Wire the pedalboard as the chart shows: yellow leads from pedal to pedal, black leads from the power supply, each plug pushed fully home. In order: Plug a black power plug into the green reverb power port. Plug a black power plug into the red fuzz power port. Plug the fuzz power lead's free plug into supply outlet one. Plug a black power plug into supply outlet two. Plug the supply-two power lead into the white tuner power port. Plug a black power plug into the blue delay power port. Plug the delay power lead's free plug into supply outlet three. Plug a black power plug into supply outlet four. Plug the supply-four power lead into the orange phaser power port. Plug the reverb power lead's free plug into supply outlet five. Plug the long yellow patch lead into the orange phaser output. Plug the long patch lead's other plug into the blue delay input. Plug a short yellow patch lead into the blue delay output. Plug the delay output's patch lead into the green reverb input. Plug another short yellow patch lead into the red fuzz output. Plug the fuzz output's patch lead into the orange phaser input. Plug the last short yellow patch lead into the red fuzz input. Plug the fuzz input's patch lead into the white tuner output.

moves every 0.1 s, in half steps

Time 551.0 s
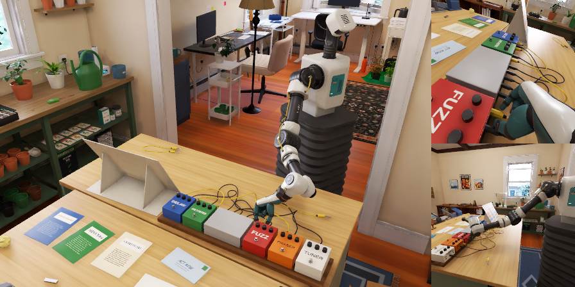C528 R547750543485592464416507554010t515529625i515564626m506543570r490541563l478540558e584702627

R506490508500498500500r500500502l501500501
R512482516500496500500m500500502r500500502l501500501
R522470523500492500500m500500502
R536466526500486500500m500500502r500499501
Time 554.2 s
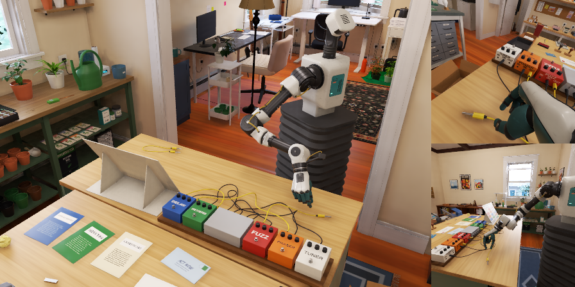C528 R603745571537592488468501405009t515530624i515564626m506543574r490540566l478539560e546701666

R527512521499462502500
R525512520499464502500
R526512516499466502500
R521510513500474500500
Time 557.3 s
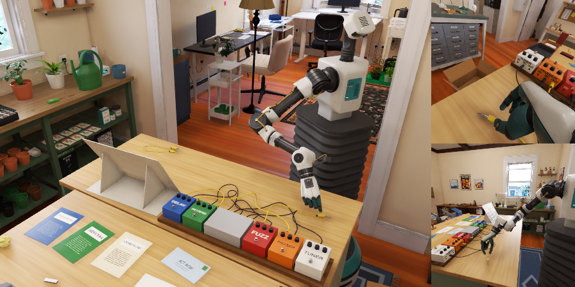C528 R612748567537593495486500401009t515530624i515564626m506543574r490540566l478539560e556697663

hold
hold
hold
R504504499t500498500i500502500
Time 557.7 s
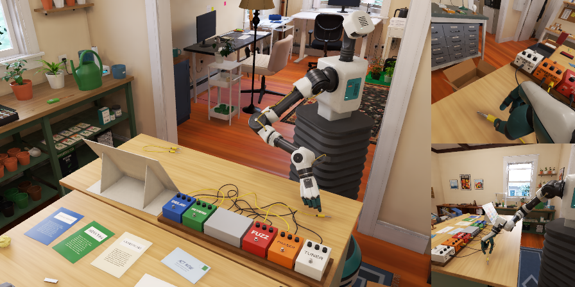C528 R611748567537593495486500401009t515530624i515564626m506543574r490540566l478539560e556697663

R504508499
R505512497
R505516497
R505520497
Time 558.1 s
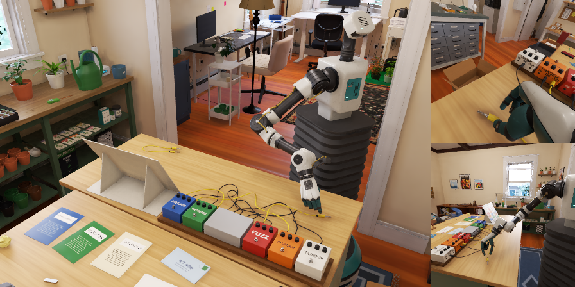C528 R611750567537593495486500401012t515528624i515566626m506543574r490540566l478539560e558699664

R507522498502502501500
R507524498
R506524500
R506524500
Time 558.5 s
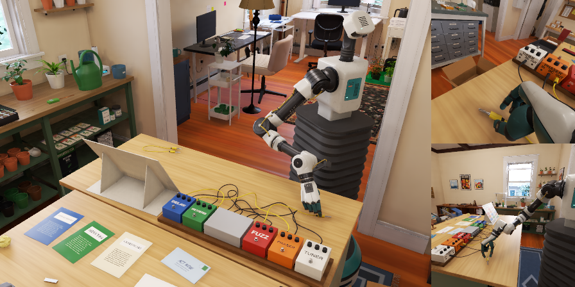C528 R612754566537593495485501401012t515528624i515566626m506543574r490540566l478539560e562705666

R506524500
R506522500
R506518500
R507514498
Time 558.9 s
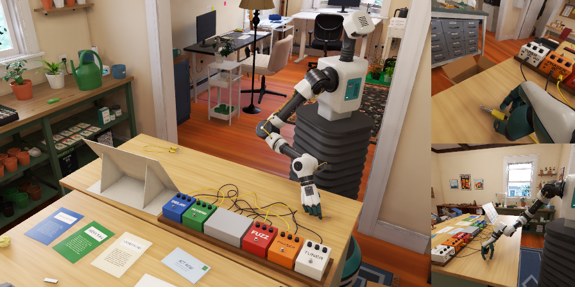C528 R613758566537593495485501401012t515528624i515566626m506543574r490540566l478539560e566709667

R504510499
hold
hold
Rt500506500i500493500
hold
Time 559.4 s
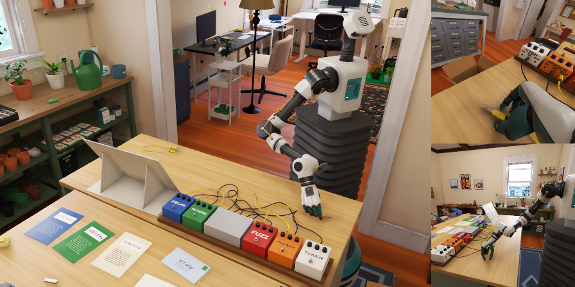C528 R613758566537593495485500401008t515530625i515564626m506543574r490540566l478539560e567709667

R502506501i501492500
Rt500505500i501492499
Rt500502500i501492499
Rt500503499i501494498
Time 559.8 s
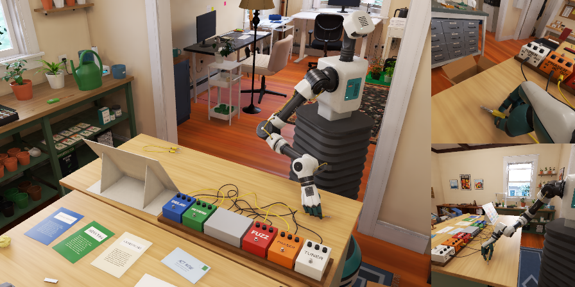C528 R613758566537593495485500401002t515534625i516559627m506543574r490540566l478539560e567709667

Rt501508497i502491496m500500497r500500498l501501498
Rt501511496i502488495r500500497
R502502501t501516494i502485494m500500497l501500497
R502498501m500500497r500500497l501500497
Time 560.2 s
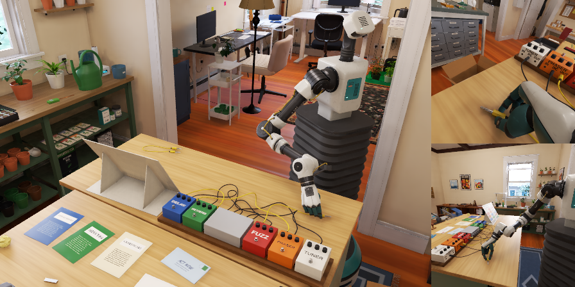C528 R613758566537593495485501401001t515534624i516557625m506544571r490540563l479539557e567709667

R502490501t501514496i502487496m500500497r500500497
R502486501t501508498i501492498m500500497l500500498
R502484499t501507498i501493498m500500497r500500497l500500498
R504482499m500500497l500500498
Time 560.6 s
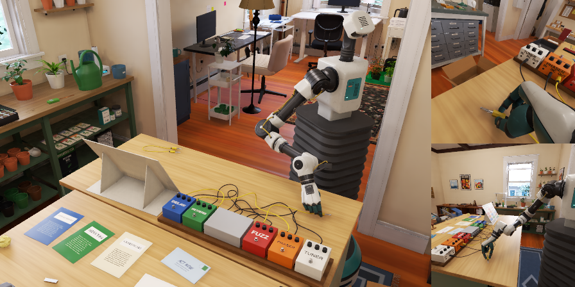C528 R613755566537593495485501401002t515534624i516557626m506544567r490540560l479539554e565707667

R504480499m500500497r500501498l500501498
R502482501
R502486499
R502492499m500501499r500501499l500501499
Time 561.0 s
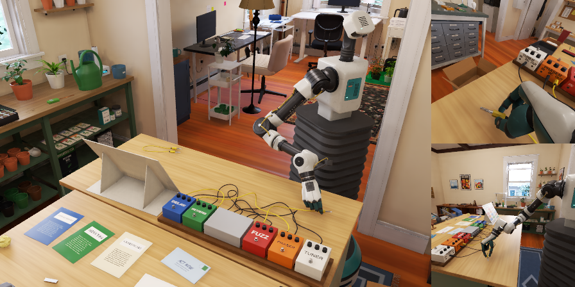C528 R613752566537593495485501401002t515533624i516557626m506544565r490541558l479540553e562705665

R502496499
hold
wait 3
R502502501
hold
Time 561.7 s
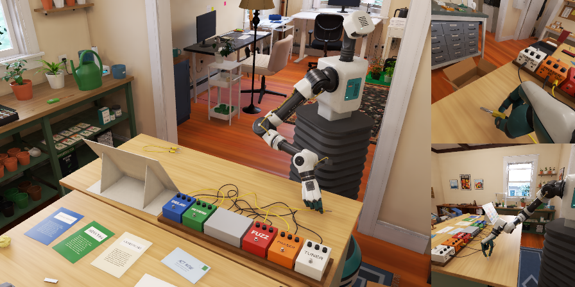C528 R613751566537593495485501401003t515533624i516557626m507545565r490542558l478541552e562704665

R502502501
R502502501
hold
hold
hold
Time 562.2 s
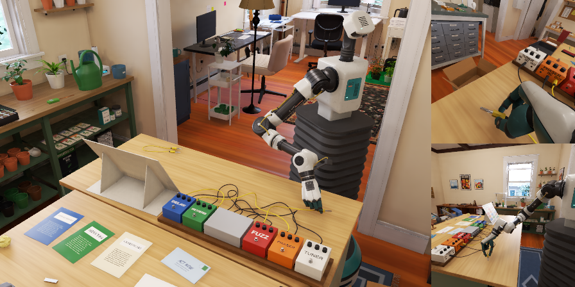C528 R613751567537593495485501401003t515533624i516557626m507545565r490542558l478541552e561703665

R502500499500504500500
R501498496500508500500t502508498
R498494491500516500500
R497490489502524501500
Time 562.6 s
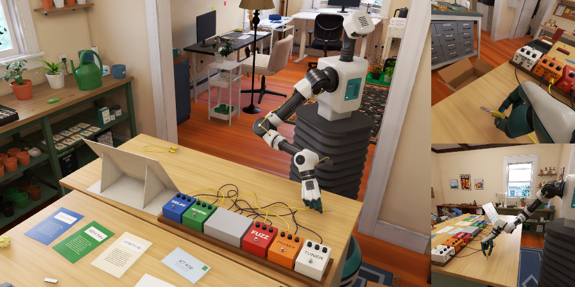C528 R612750565537593493478501402003t515533624i516557626m507545565r490542558l478541552e562704665

R496484484500530500500
R495482482500534500500
R491484483500536500500
R488484486502536501500
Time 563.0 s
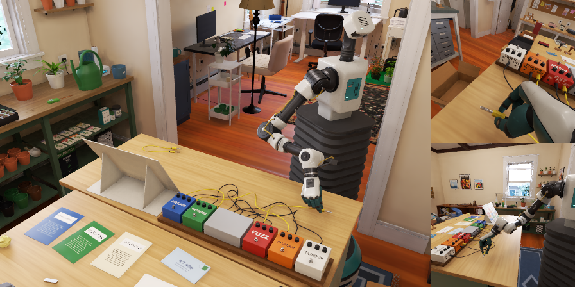C528 R610746562535593485456502410003t515533624i516557626m507545565r490542558l478541552e568709664

R480488492502536501500r500501499
R473490494502536501500
R463494497500538500500
R461496499500538500500
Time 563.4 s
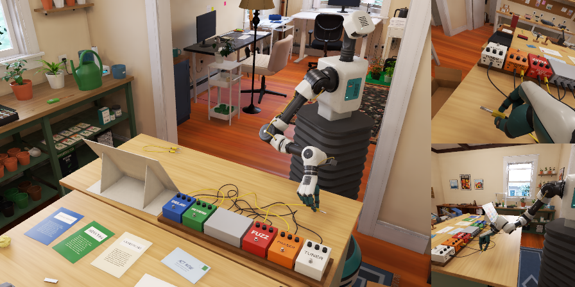C528 R604744561530593477435502424003t515533624i516557626m507545565r490543557l478541552e571711663

R458498500502536501500
R461496499502536501500
R461496499502536501500
R459496498500536500500
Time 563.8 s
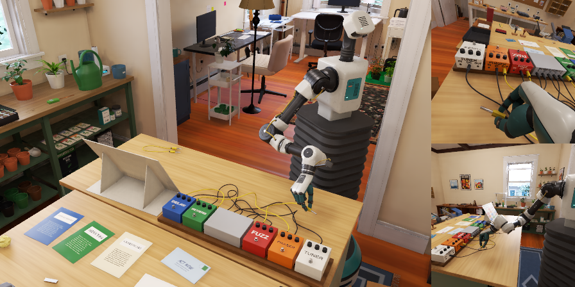C528 R595743560524593471418503442003t515533624i516557626m507545565r490543557l478541552e570711662

R457496497499536502500
R459496498501536502500
R461496499502538501500
R461496499502536501500
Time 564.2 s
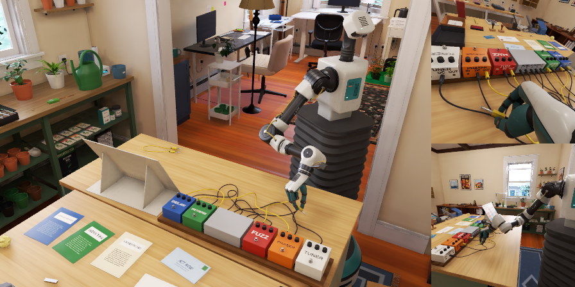C528 R586742560516593467407503465003t516533624i516557626m507545565r490543557l478541552e570710659

R465496498500534500500
R470496497500528500500
R478498497500522500500
R486498498502514501500
